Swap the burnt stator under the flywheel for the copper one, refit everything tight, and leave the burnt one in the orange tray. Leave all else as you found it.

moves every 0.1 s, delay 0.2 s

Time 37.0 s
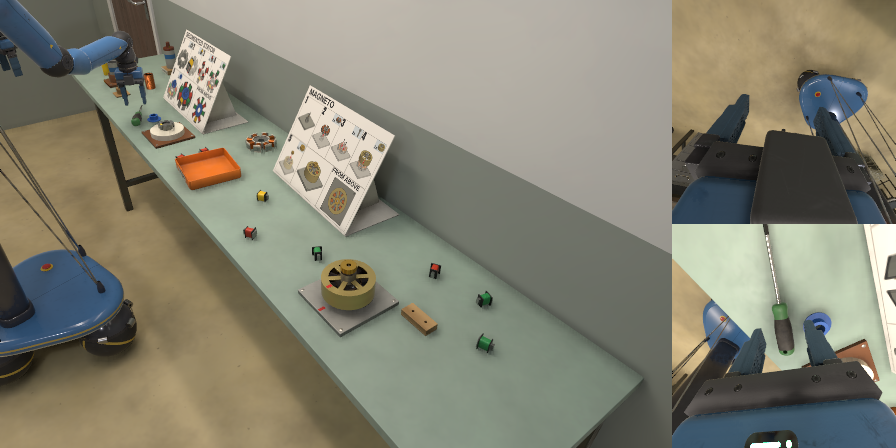C536 R308697713500600500598500520055e284631637 L178679746500600500578500438094e185644670

R500500500500500500500
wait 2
R497507503500501500500
R496517506
R496525506500501499500
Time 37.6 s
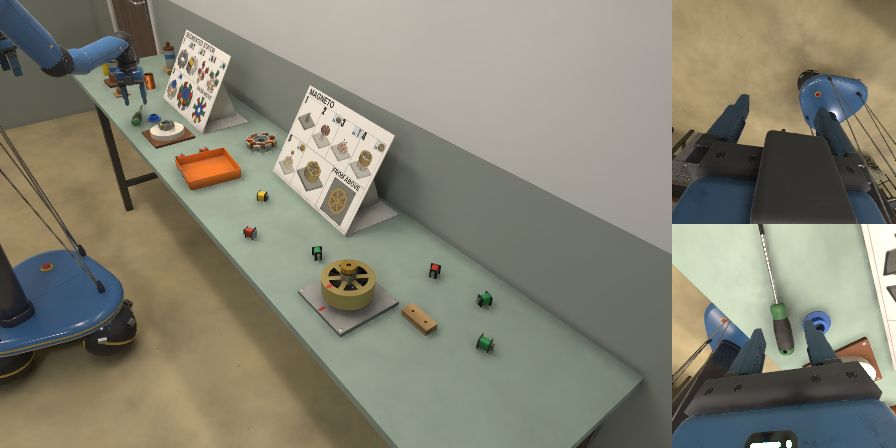C536 R308697713500600500598500519055e284631637 L178679746500600500578500438094e185644670

R497529505500502499500
R498525503501501500500
R499518500
R500509499
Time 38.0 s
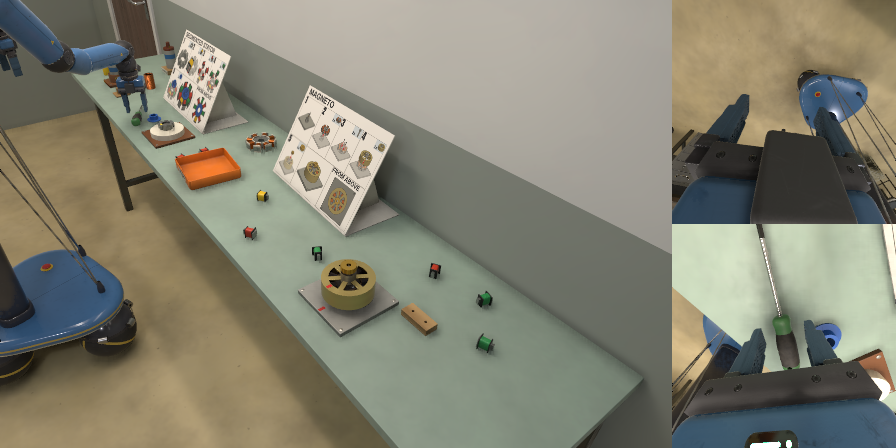C536 R306708716501600499599499517055e284628642 L178679746500600500578500438094e184644670

hold
hold
R500500499500500500460
R500500500500500500460
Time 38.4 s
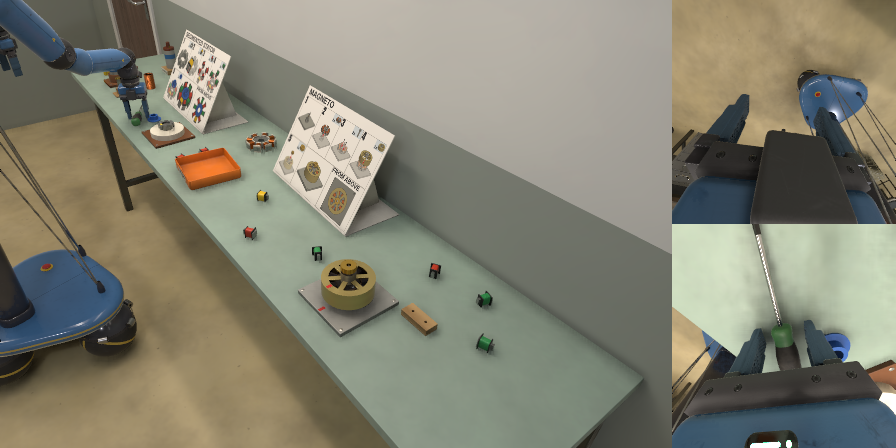C536 R306713716501600500599499517055e285627643 L178679746500600500578500438094e185644670

R500499500500500500460
R500499500500500500460
R500500500500500500468
hold
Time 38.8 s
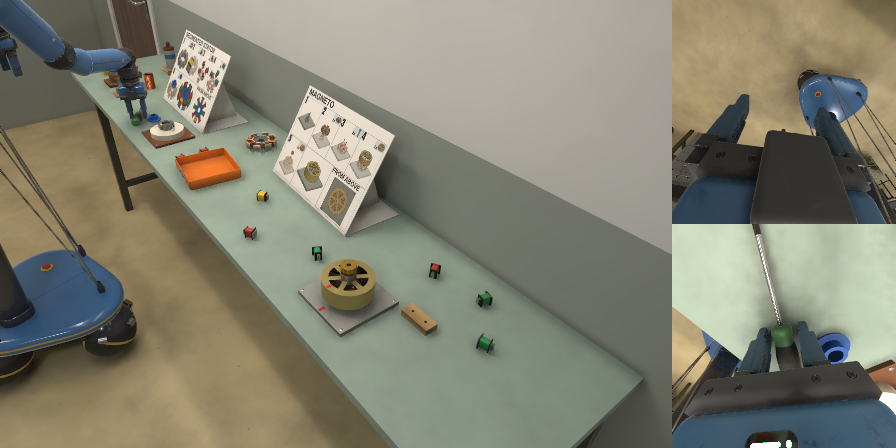C536 R306713716501600500599499517032e285627643 L178680746500600500578500438094e184644670

hold
hold
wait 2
R500491500
R500481499
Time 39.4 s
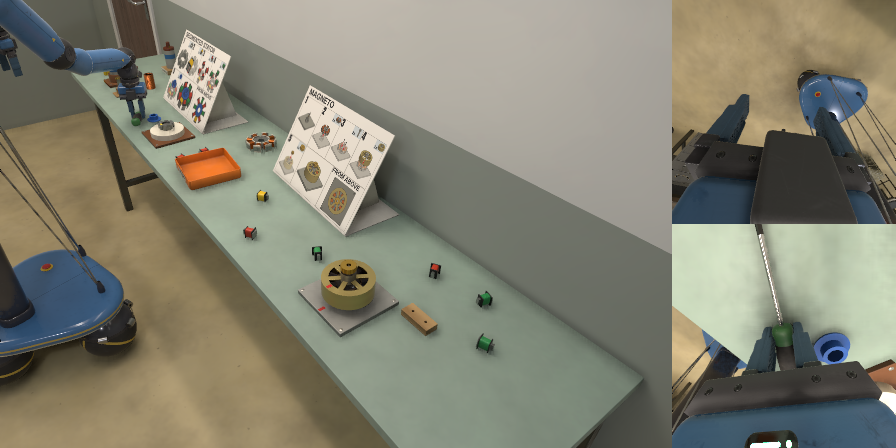C536 R306713716500600500599500517027e285627643 L178679746500600500578500438094e185644670

R500469499500499500500
R501462499500496500500
R507468496499484500500
R513478492499471500500
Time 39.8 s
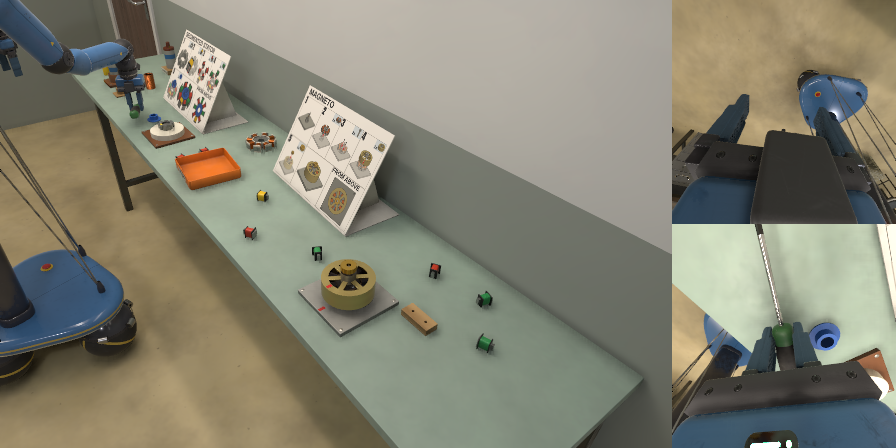C536 R306700715501600501598499520027e283630639 L178680746500600500578500438094e185644670

R518484488499460500500
R522486486500452500500
R523486485500448500500
R521487483499448500500
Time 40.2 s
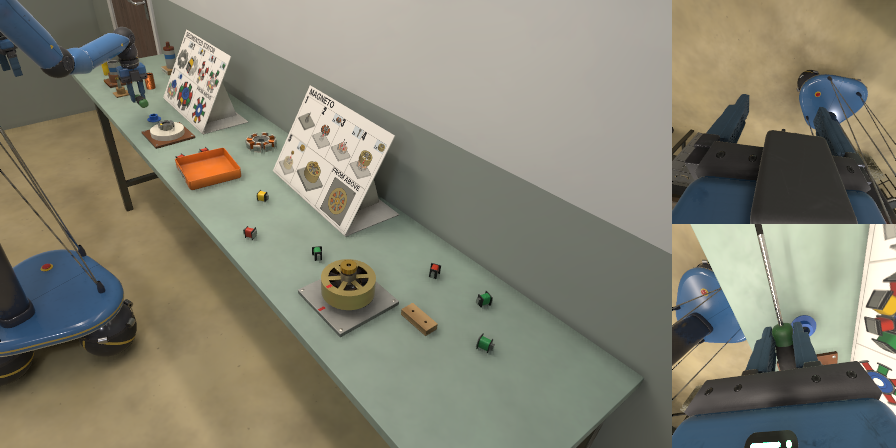C536 R312693712501600500578499563027e285631636 L178680746500600500578500438094e185644670

R520486481499448500500
R520486480500448500500
R519486480500448500500
R518486479499448500500
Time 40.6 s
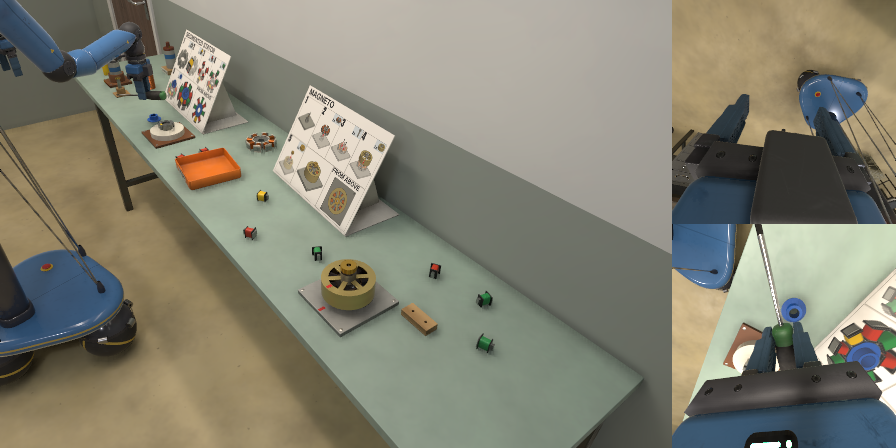C536 R322687704500600501509499600027e288633632 L178679746500600500578500438094e185644670

R517486479499449499500
R515487479500452500500
R511490484500462500500
R507493490499475500500
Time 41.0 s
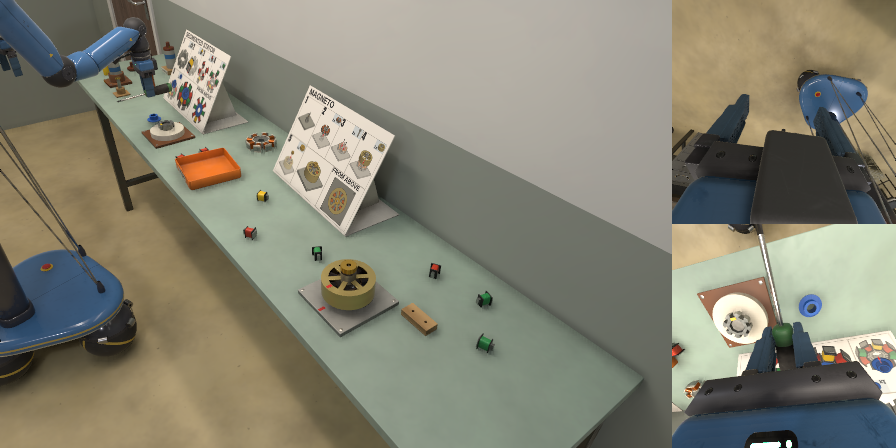C536 R329681695500600501437500577027e290635627 L178679746500600500578500438094e185644670

R503497494499487500500
hold
hold
hold
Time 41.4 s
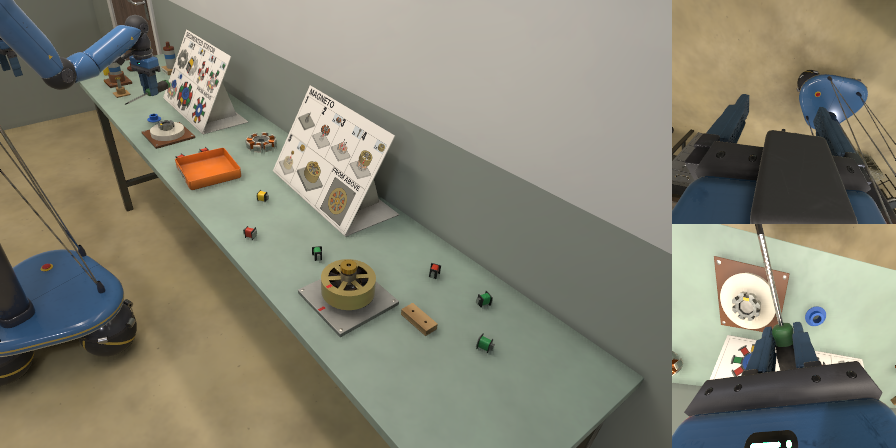C536 R332678691500600500415500553027e291636624 L178679746500600500578500438094e185644670

B500499500
B499497500
R500499500 B499495500
B498492500
B497488500
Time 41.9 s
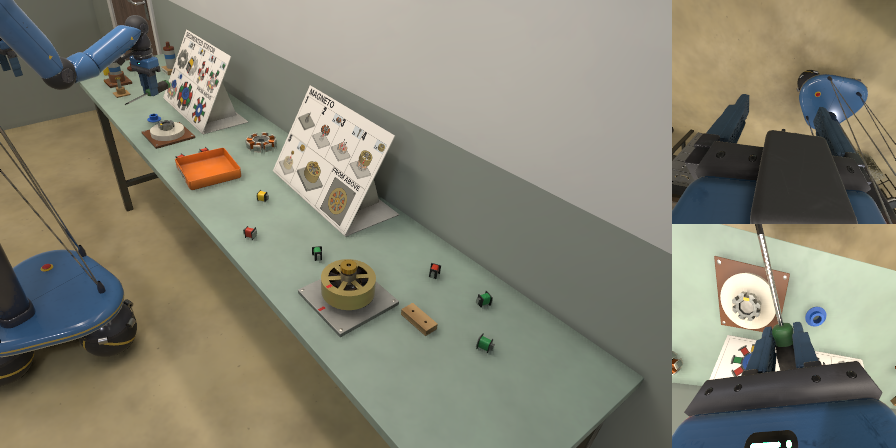C536 R332679691500600500415500553027e291636624 L178680746500600500578500438094e185644670

B497485500
B496483500
B495481500
B495478500
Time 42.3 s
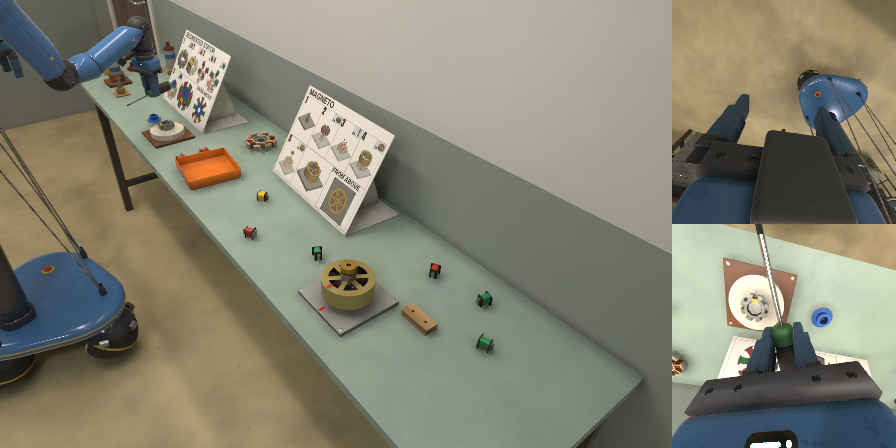C536 R335678687500600500415500553027e294636620 L181680742500600500578500438094e188644666

B495475500
B494472499
B493470499
B492468500
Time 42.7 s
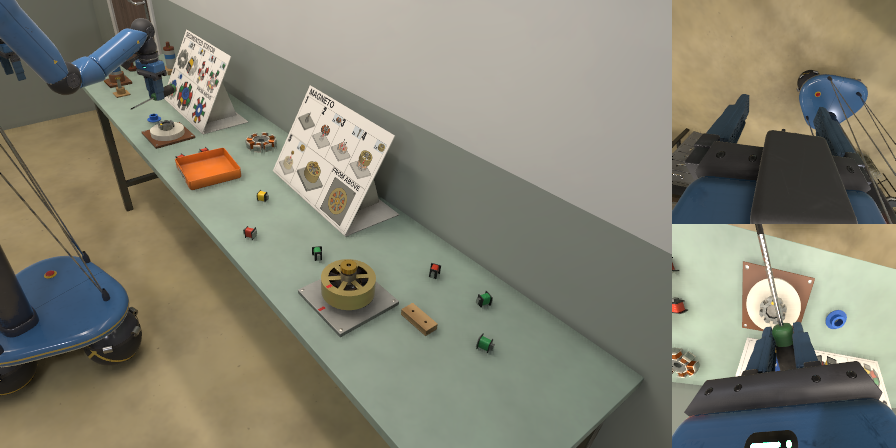C536 R341678679500600500415500553027e300636612 L187680734500600500578500438094e194644658

B492465500
B491463500
B491461500
B490458499
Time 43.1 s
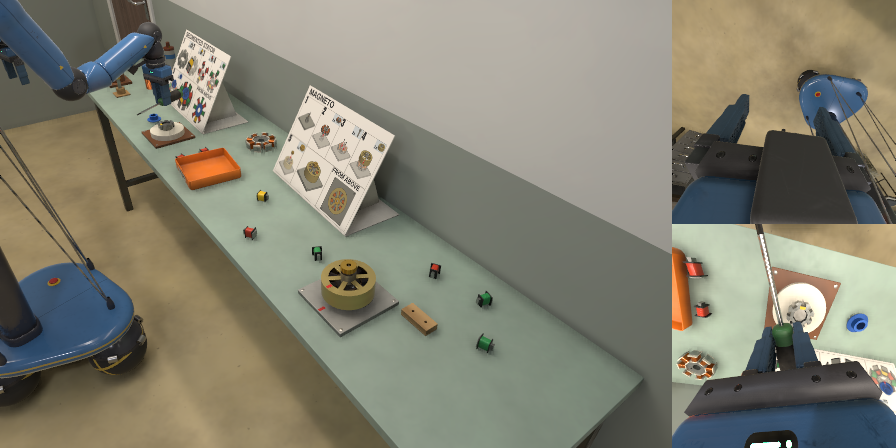C536 R351678667500600500415500553027e309636601 L196680723500600500578500437094e203644647

B490456499
B490455500
B489453500
B488451499
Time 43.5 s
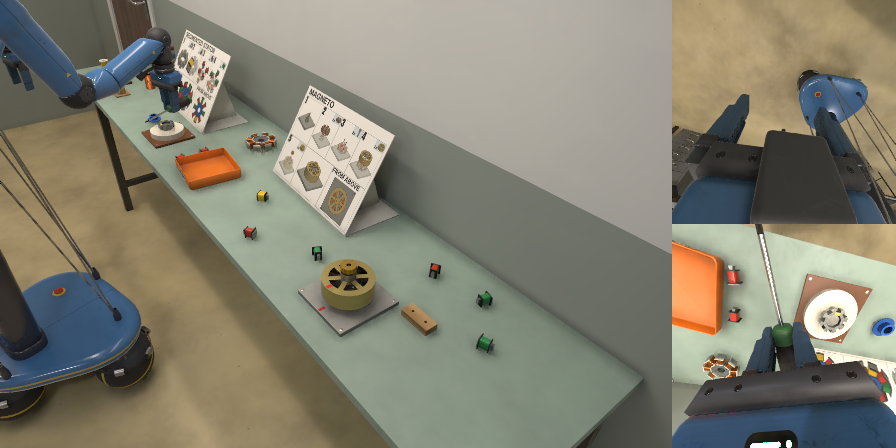C536 R364678650500600500415500553027e324636582 L210680706500600500578500437094e218644628

B488449499
B488448500
B488446500
B488445500
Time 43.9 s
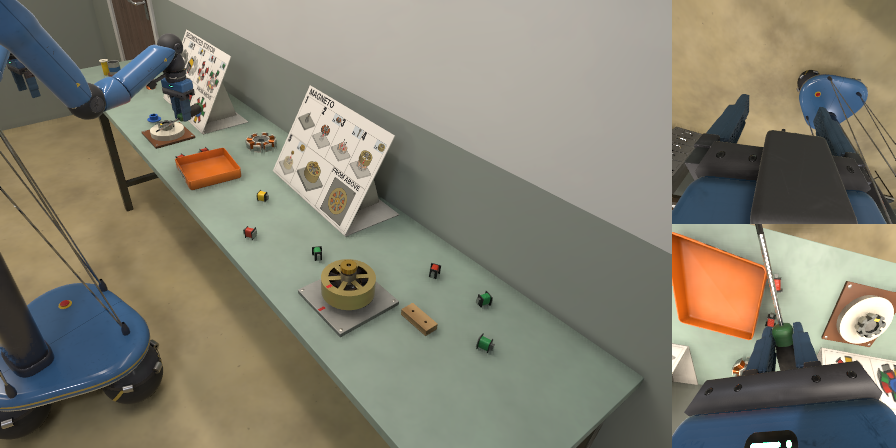C536 R376678635500600500415500553027e335636568 L222680691500600500578500437094e229644614

B487444499
B487443499
B487443500
B486442500
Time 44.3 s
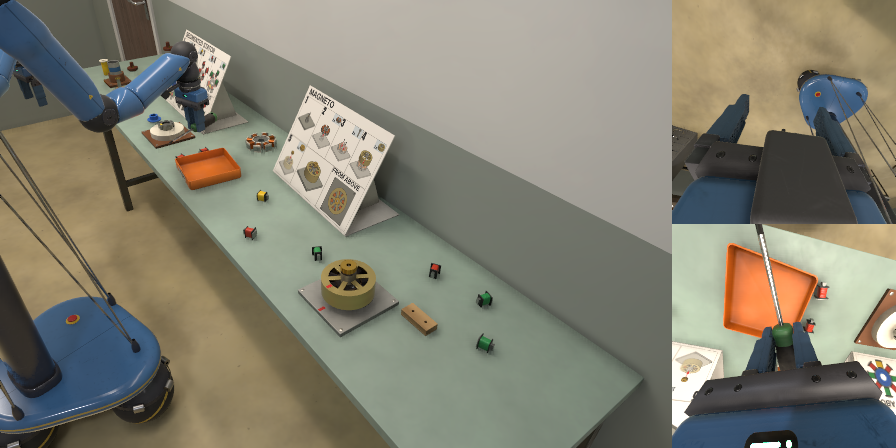C536 R392678615500600500416500553027e350636548 L238680671500600500578500437094e244644595

B486441499
B486440499
B486440500
B486440500
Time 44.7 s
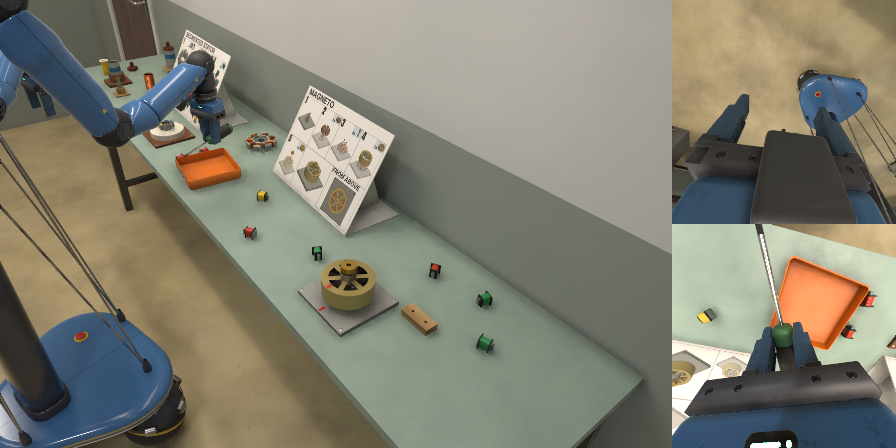C536 R408678594500600500416500554027e366636527 L254680650500600500578500437094e261644574

B486440499
B486440499
B486440500
B487441500
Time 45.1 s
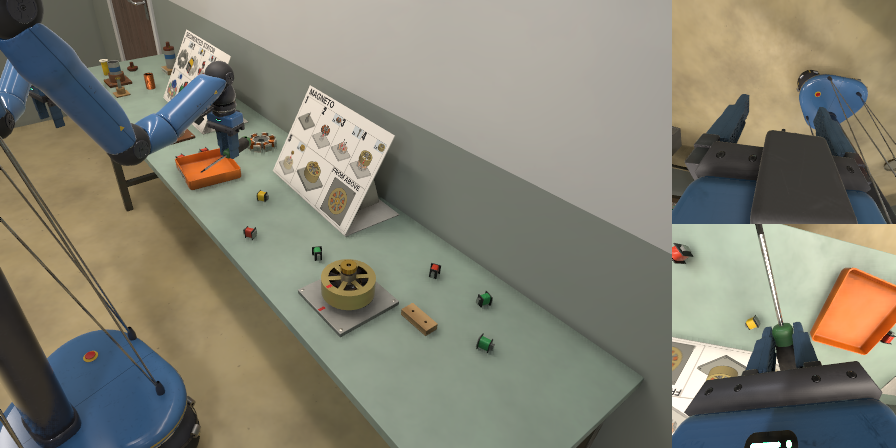C536 R425678572500600500416500554027e383636506 L271679628500600500578500437094e278644552

B487441499
B486442499
B486442500
B487444500
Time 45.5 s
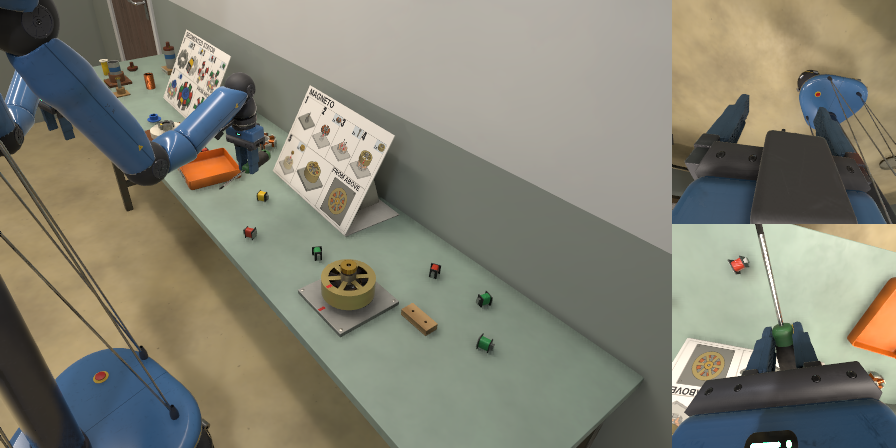C536 R442678550500600500416500554027e400636484 L288679607500600500577500437094e294644531

B487445499
B487446499
B488446500
B489448500
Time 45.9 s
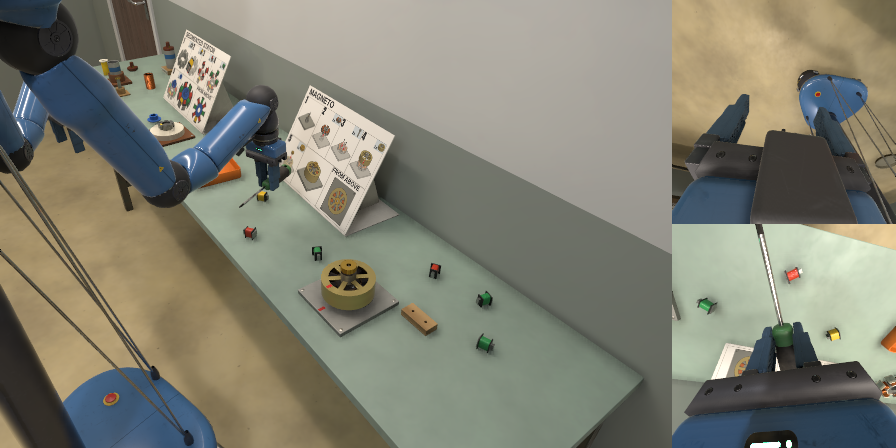C536 R458678529500600500416500554027e416636463 L304679586500600500577500437094e310644510

B489450499
B489452499
B489453500
B489455500
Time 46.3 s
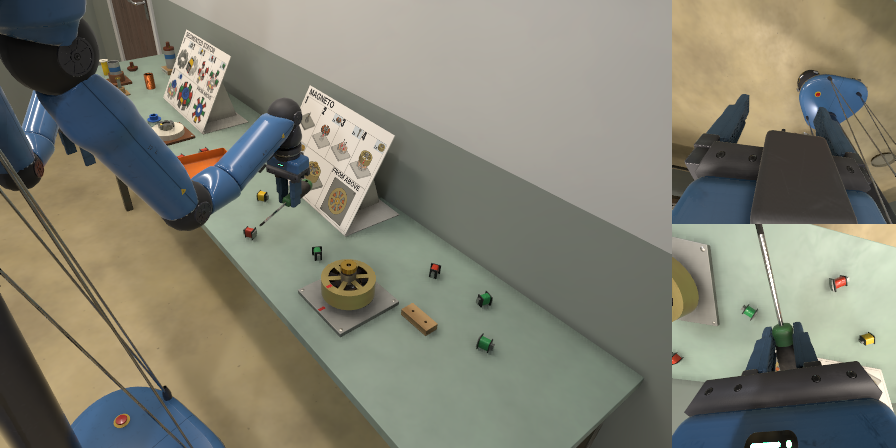C536 R472678511500600500416500554027e430636445 L319679568500600500577500436094e325644492

B490457500
B490459499
B491461499
B492464500
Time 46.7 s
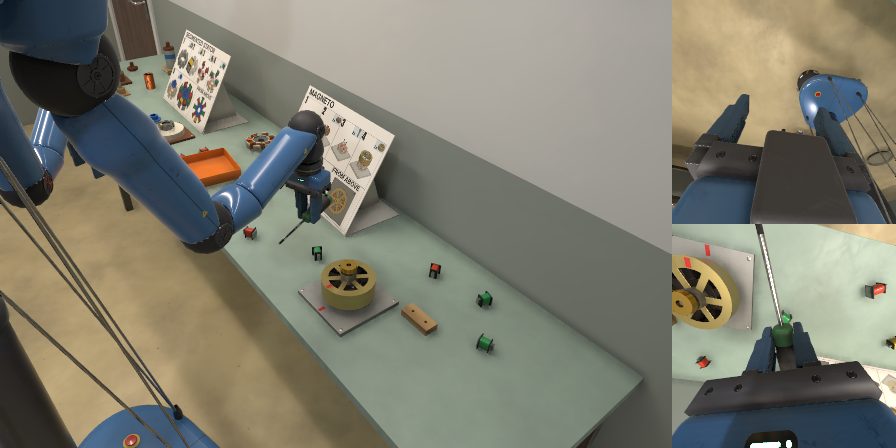C536 R485678494500600500416500554027e443636428 L331679551500600500577500436094e337644475

B493466500
B492469500
B493471500
B494473500
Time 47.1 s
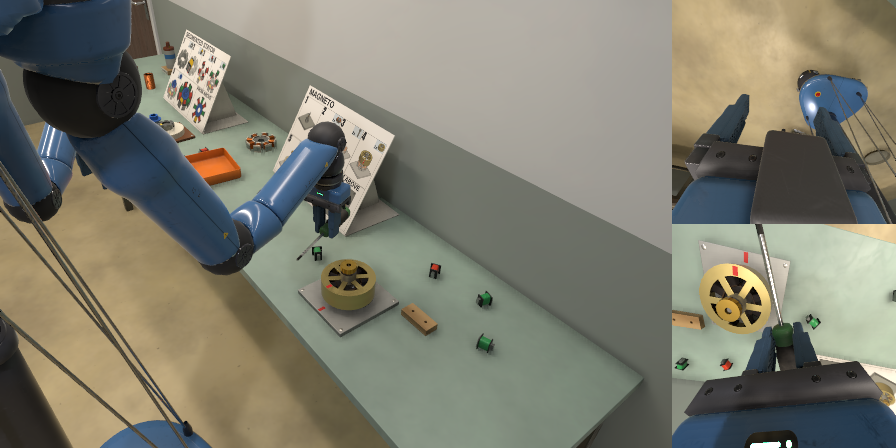C536 R495678481500600500416500554027e453636415 L342679538500600500577500436094e348644462

B495476499
B495479499
B495481500
B496484500
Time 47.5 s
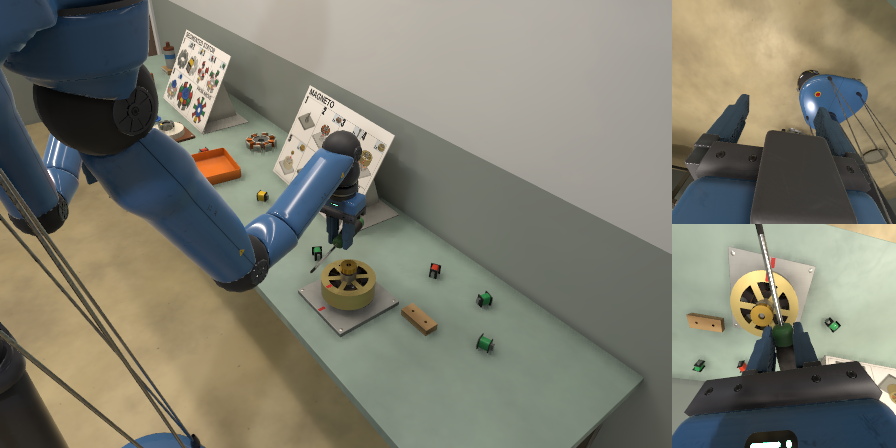C536 R503678471500600500416500554027e460636405 L350679528500600500577500436094e355644452

B497487500
B498490500
B498492500
B499496500
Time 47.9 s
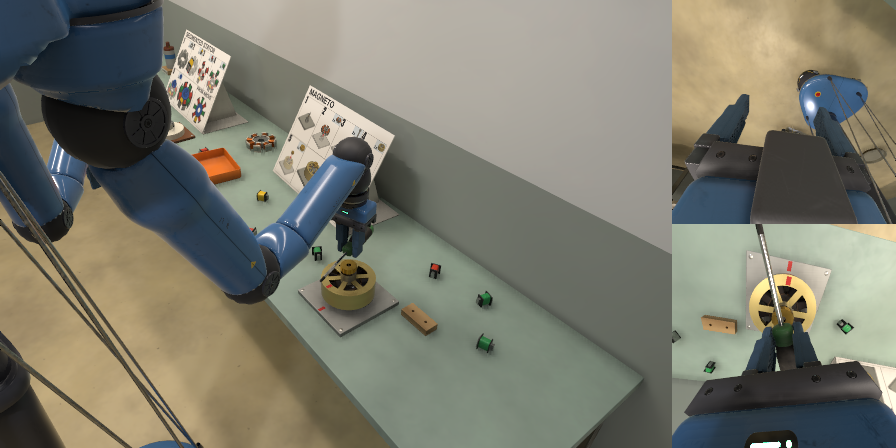C536 R507678465500600500416500554027e465636399 L354679522500600500577500436094e360644446

hold
hold
hold
hold
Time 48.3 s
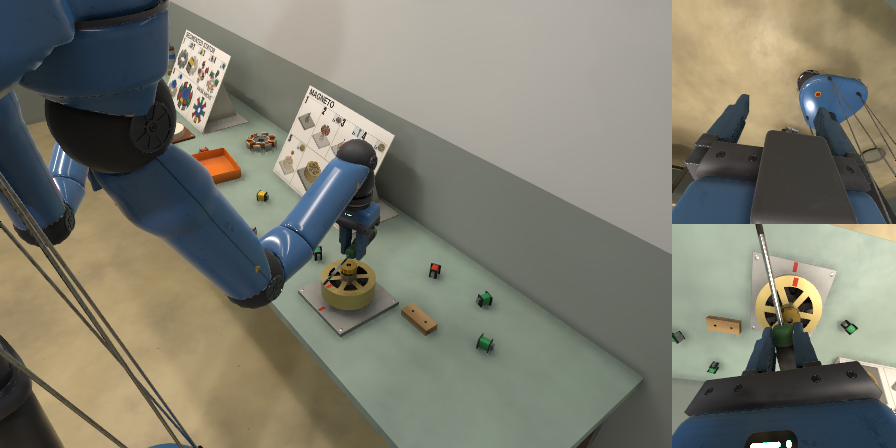C536 R509678463500600500416500554027e466636397 L356679521500600500577500436094e361644445

hold
hold
R497498504503492502500 L508499503501500499472
R493495509506482504500 L517498507501500497500
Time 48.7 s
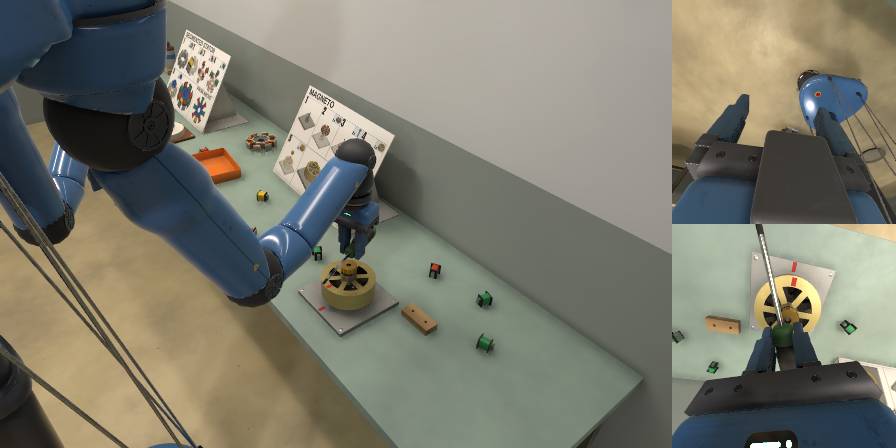C536 R508678463500600500416500554027e466636397 L355680521500600500577500436094e361644445

R490492514510473505500 L530496512502501493500
R487490518514466506500 L542495515502501491500
R486488518517463505500 L551493514502501490500
R486485517518463503500 L555491511501501489500
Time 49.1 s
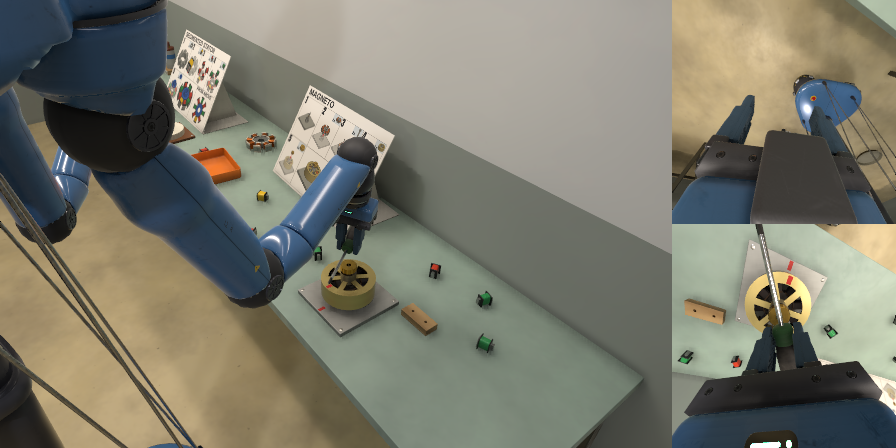C536 R506676467494599508405491531027e467636397 L363679524505600502577497436073e362644447

R486483516519463502500 L557490508500501488500
R486481516521463500500 L558489505499501488500
R486479515523465498500 L557488502498501488500
R486478514523467497500 L557487498497501487500
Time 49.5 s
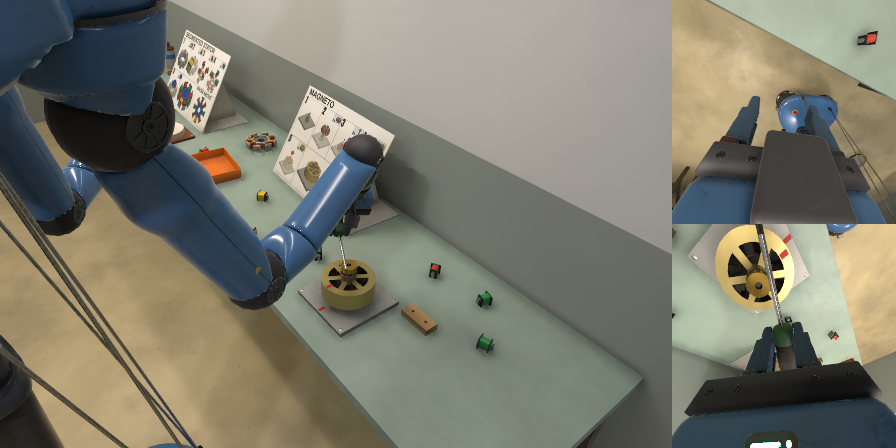C536 R499670474478594526405486472027e468636396 L387675529521598503574486435066e364643452

R489481511519473497500 L557485494497501487500
R493486507514481497500 L557484490496502488500
R497493503508491498500 L557483486494502489500
R499498501 L556482482493502489500
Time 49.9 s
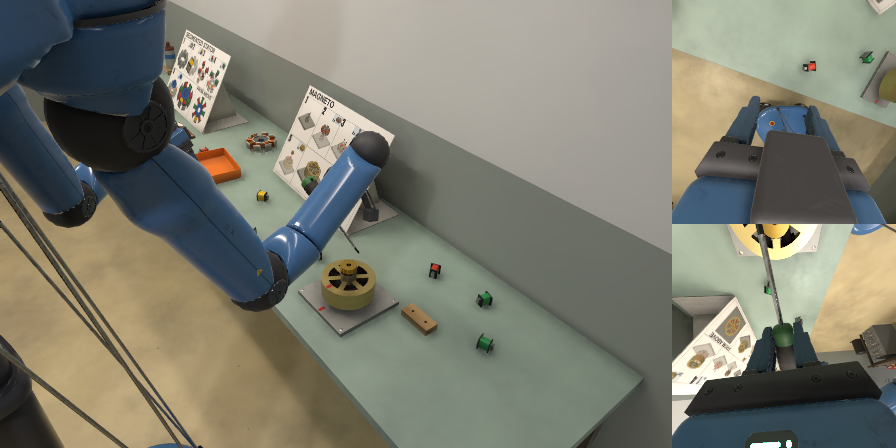C536 R494662480464584541430505429027e469636395 L412670529538593499570471434066e369642457

L555481478492502489500
L552480476491502490500
L551478473490503490500
R500499499500499500500 L550477470489503491500
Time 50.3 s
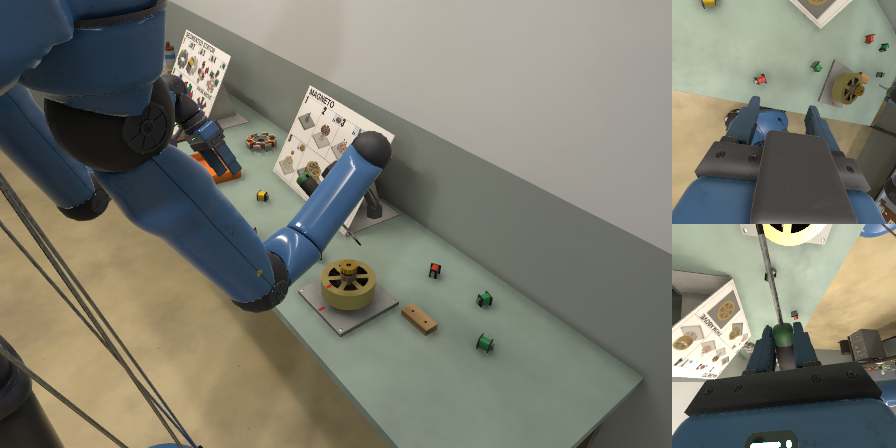C536 R493660481462581544436512424027e469636395 L437662522552585489562454436066e375640460

L548477466488503492500
L546477464488504492500
L542476463488504493500
L537477464488504495500
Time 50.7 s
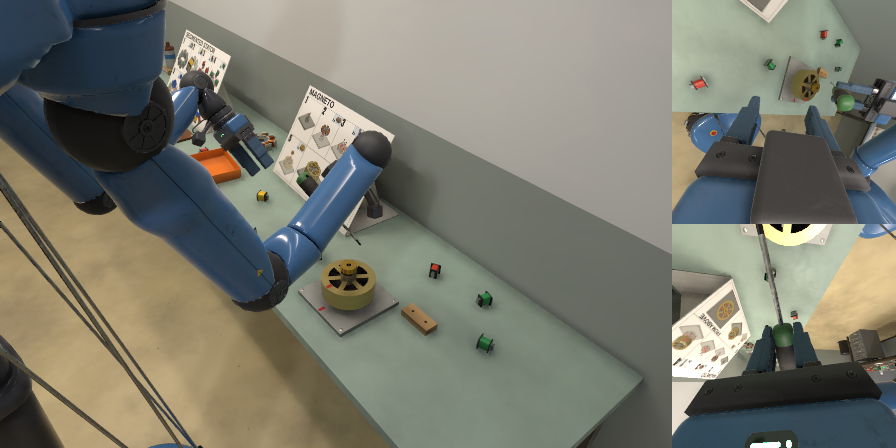C536 R493660481462581544437512423027e469636395 L459653509561575473552437443066e382638462

L527482472490504496500
L516487482493502497500
L507494491
hold
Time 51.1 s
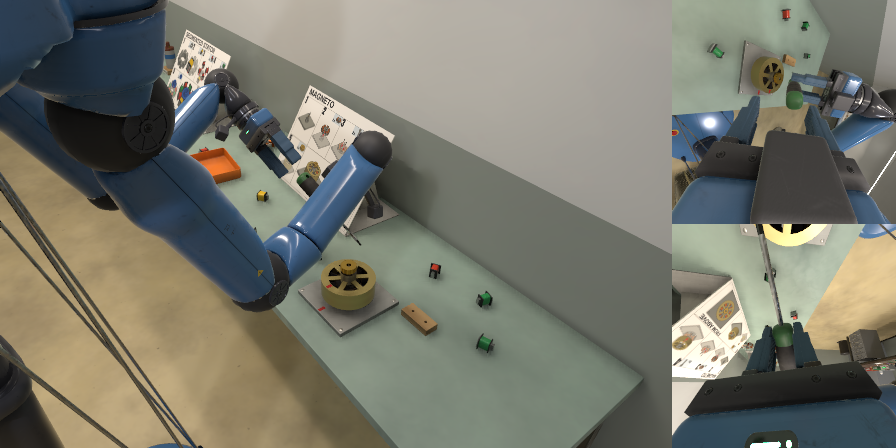C536 R493660481462581544437512423027e469636395 L475643494564564458544424451066e388636463

hold
L499499500
R499499500 L500500499
R497497502 L503502497
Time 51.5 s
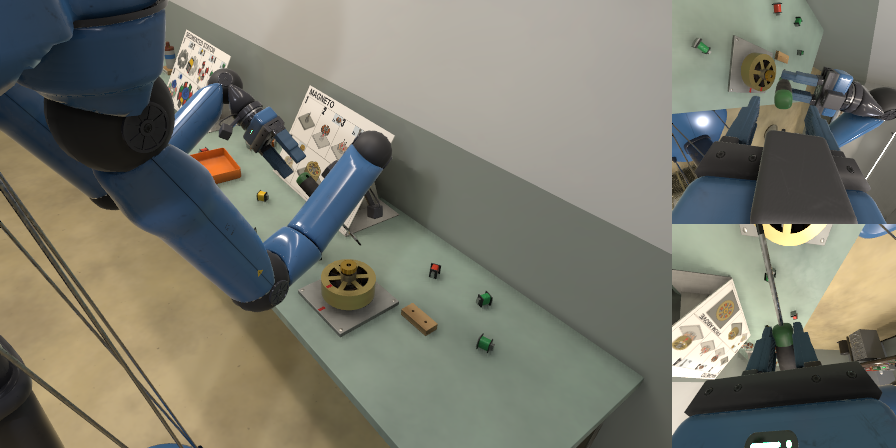C536 R493660481462581544437512423027e469636395 L477642492565562456542422453066e389636463

R495495504 L505505495500501500500
R493492505 L507507494
R491491505 L508508493
R490491506 L509509493
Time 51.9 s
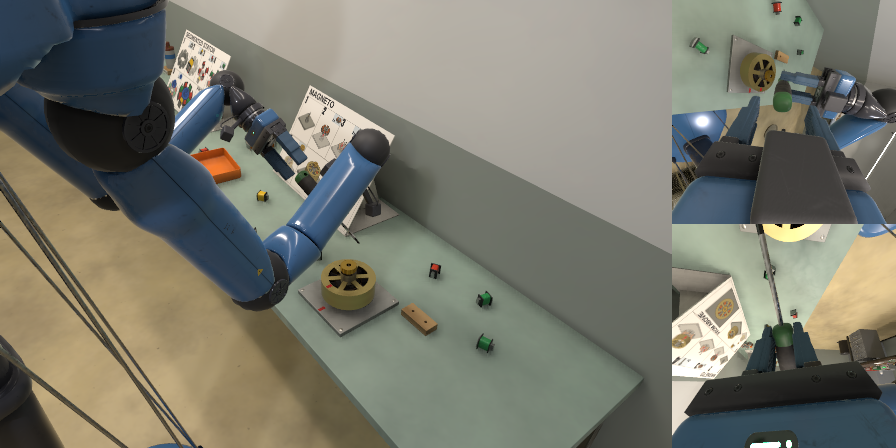C536 R492659482462581544437512423027e468636396 L478643491565562456542422453066e389636462

R490491506 L509509493
R492492505 L507507494
R494494504 L505506495
R497496502 L503503497
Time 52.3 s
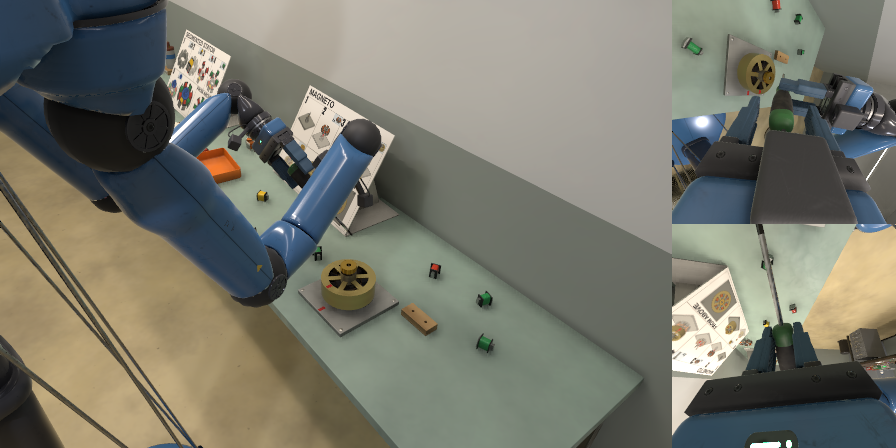C536 R487655485462581544437512423027e468636397 L482647488565562455542422453066e390636461

hold
R500499500
L500500500500500500460
L500500500500500500460
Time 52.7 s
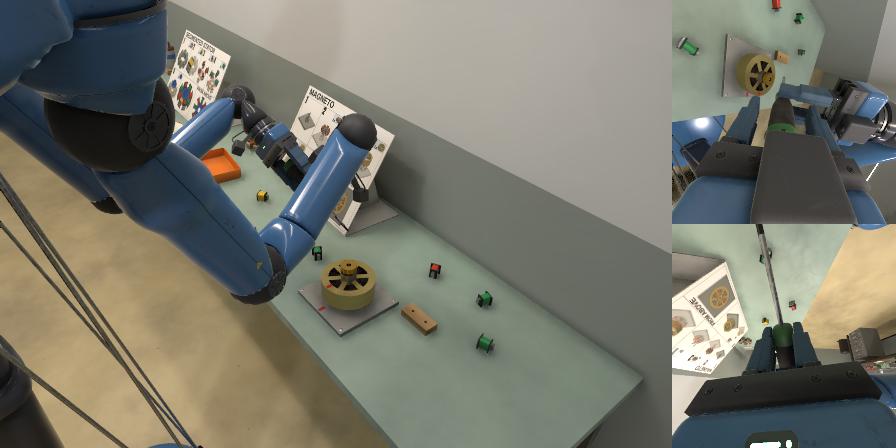C536 R486654486462581544437512423027e467635398 L484649487565562456542422453066e390636460

L500499500500500500460
L500499499500500500460
L500500499500500500460
L500499499500500500469
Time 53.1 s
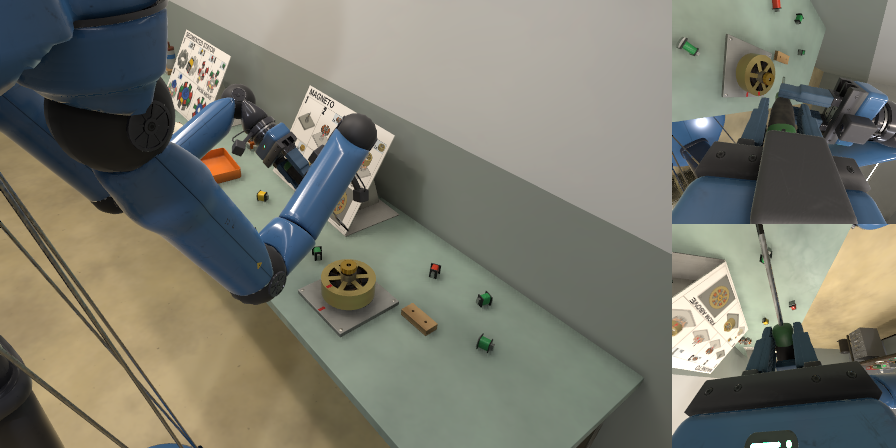C536 R486654486462581544437512423027e467635398 L484649487565562456542422453035e391636460

hold
hold
R499501500499500501528
hold
hold
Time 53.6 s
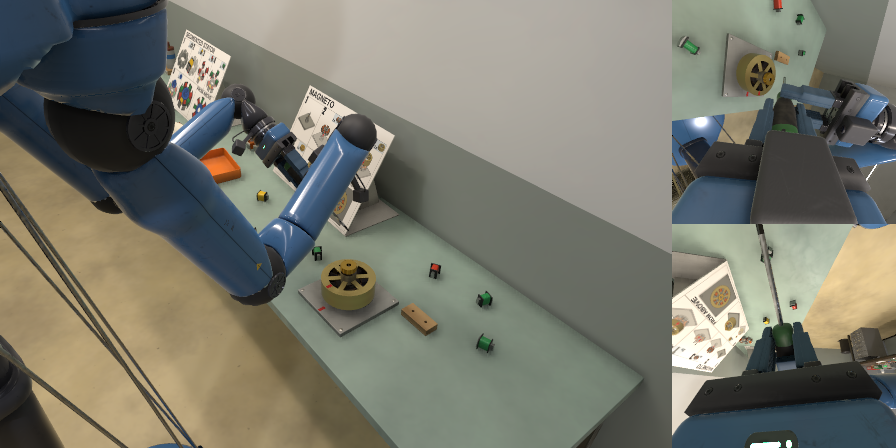C536 R486653486462581545437513424027e467636398 L484649487565562456543422454030e391636460

L500499499
hold
hold
hold
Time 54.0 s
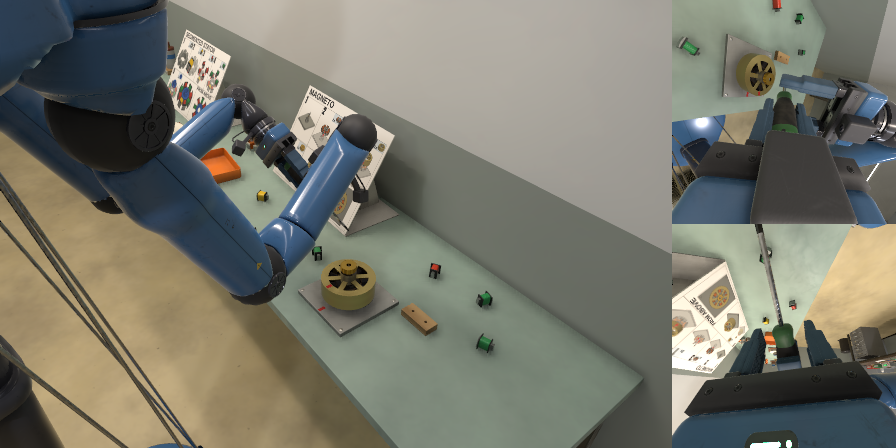C536 R486654486462581544436512424055e467635398 L484649487565562456542423453030e391636460

hold
R503492496
R507484492
R510479488498503501500
R511479487496507503497 L498501501501500500500
R510490490491516507507 L491505505505499500500
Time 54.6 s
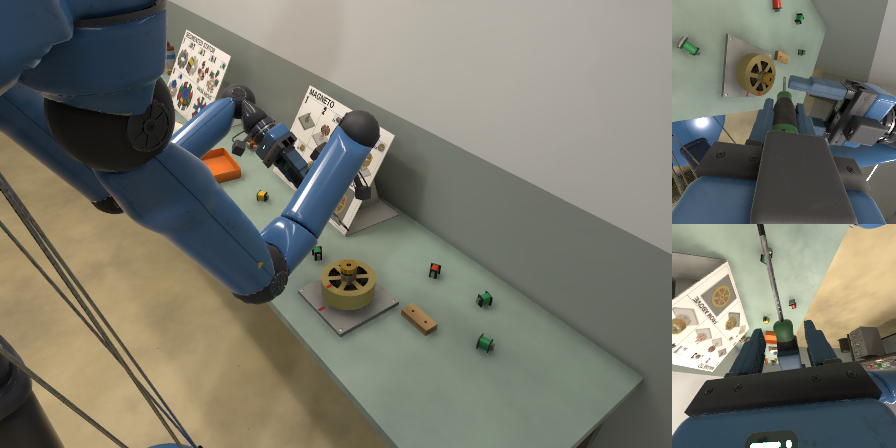C536 R487650484462581544436512424055e468635398 L484649487565562456542423453030e391636460

R507504494486526511500 L482510511509497501500
R505510497483531512500 L470515517514495503500
R504511497483533512500 L460518522518493505500
R504511497484534512500 L454517523520493506500
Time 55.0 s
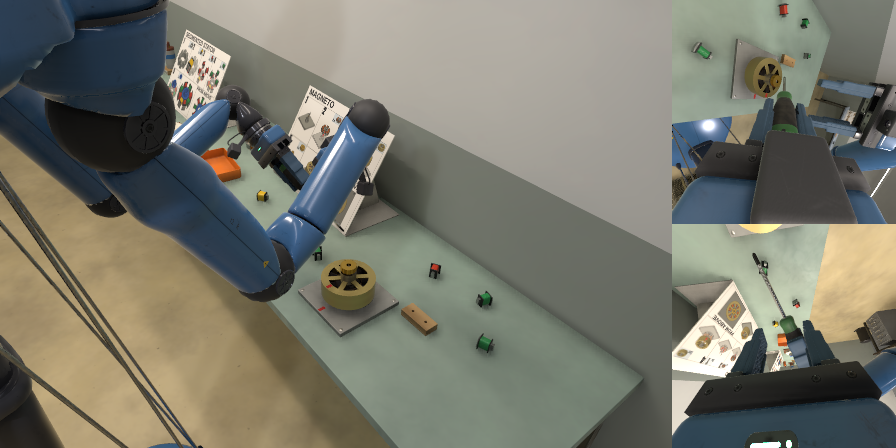C536 R492646480464583542419495441052e471634398 L480651489565566462544427448030e388638458

R504512496484534511500 L451514523521493507500
R504512496484534511500 L449510521520493508500
R505512496485535511500 L447505520519492509500
R505511495485535510500 L445501518519492510500
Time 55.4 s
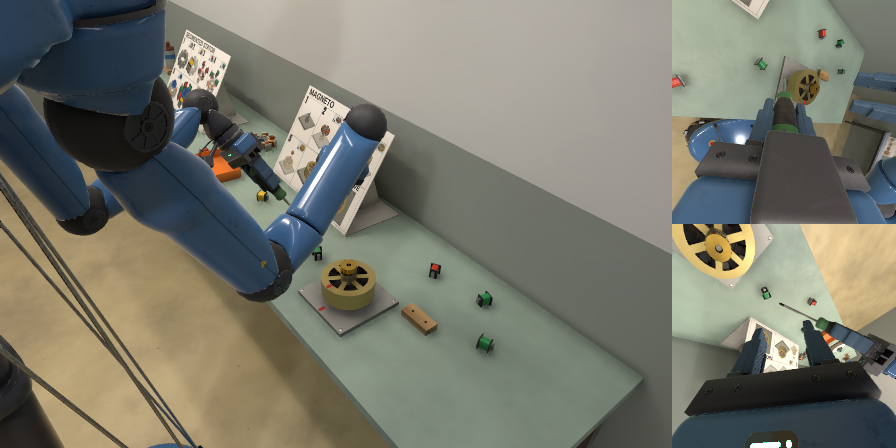C536 R494651479469587537405470493052e470635398 L460659499561579490556448435030e376642449

R505511495485535509500 L444498516519492511500
R504511495486536509500 L443494513518492511500
R504511495487536508500 L445491509516493511500
R505511494487536507500 L457491505512494509500
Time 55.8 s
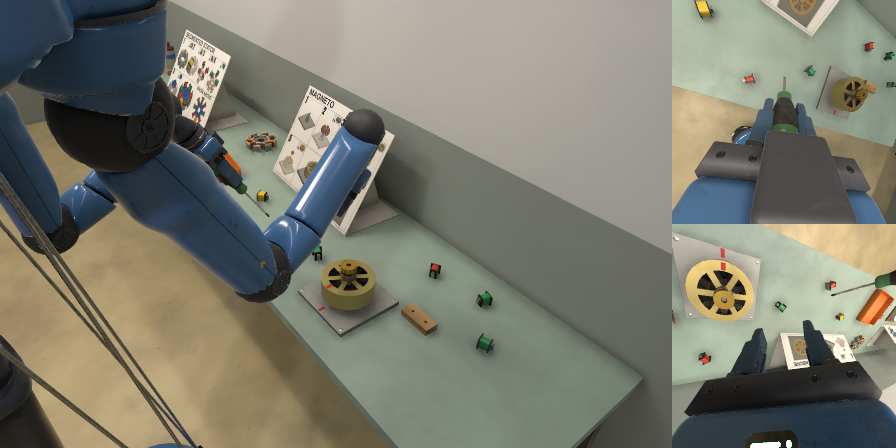C536 R496657477474591532422461549052e469635398 L436660507548585520569477432030e365645437

R505510495488537507500 L472493503507496506500
R505510495488537507500 L487496501503498503500
R505511495488536506500 L496499501
R505510495489537505500
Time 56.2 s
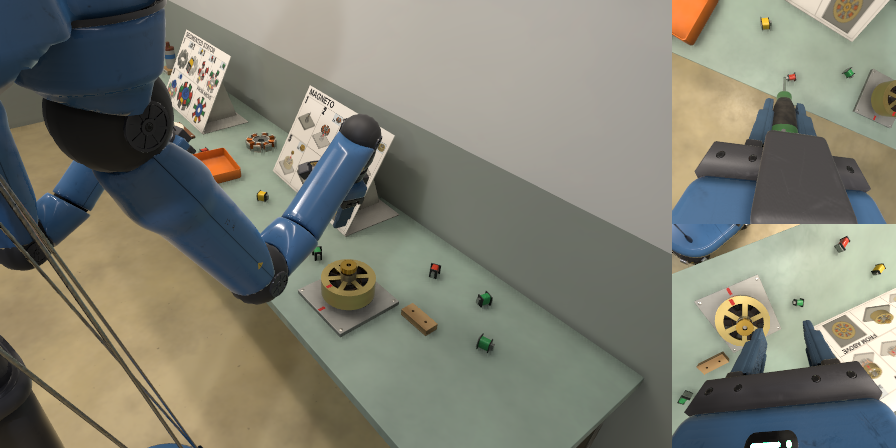C536 R498661475480594526466468589052e468635398 L417656509535585539576498436030e359645428

R505509494490538505500
R504509494490537504500 L500499499501500500500
R504509493490537503500
R505509493491537502500 L500499499500500500500
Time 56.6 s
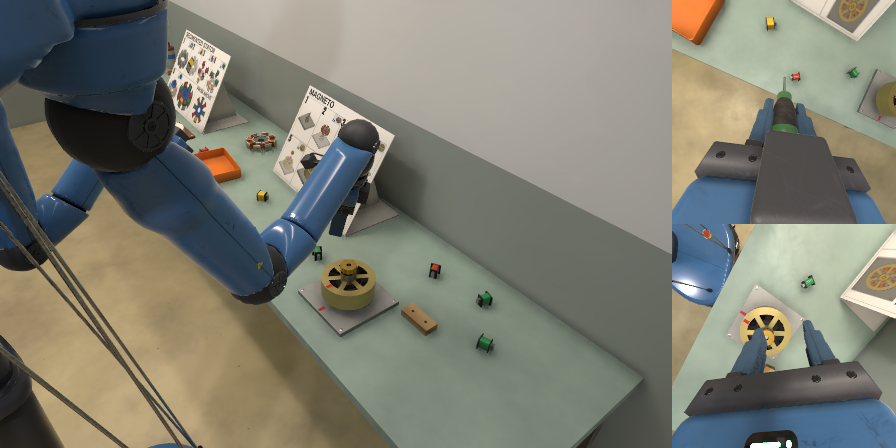C536 R501666473484597520523484596052e468635398 L416656510534585540577499436030e358645428

R505509493492538502500
R505509493492538501500
R505509493492538501500
R504508493493538500500
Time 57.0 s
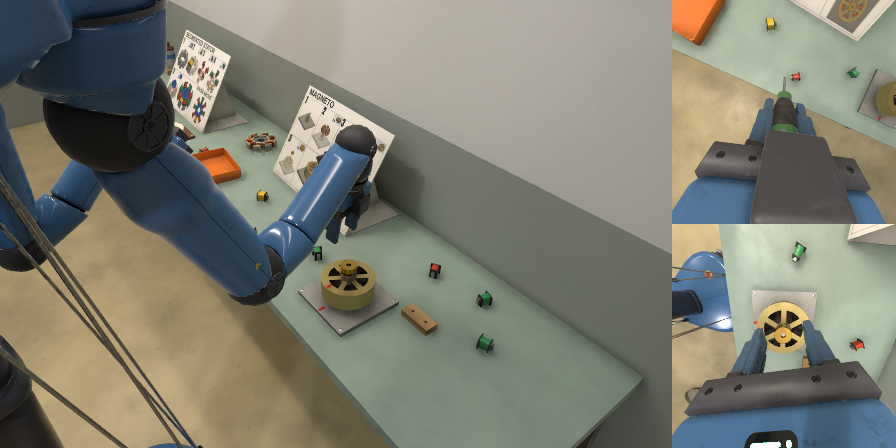C536 R503671469491599512577499564052e467636398 L416656509534585540577500436030e358645428

R504508493493538499500
R504508492494537498500
R504509493495536498500
R503513494496529498500
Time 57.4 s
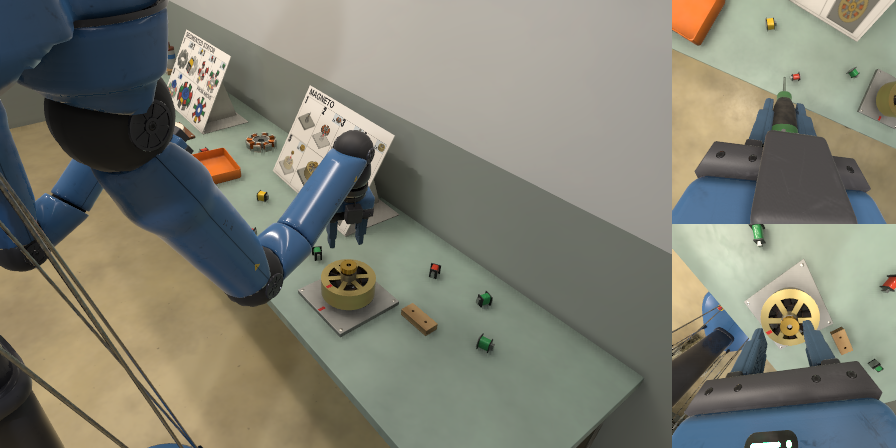C536 R505674466496600506598503518052e466636398 L416656509534585540577500436030e358645428

R503516495497521498500
R502510497498511499500
hold
hold
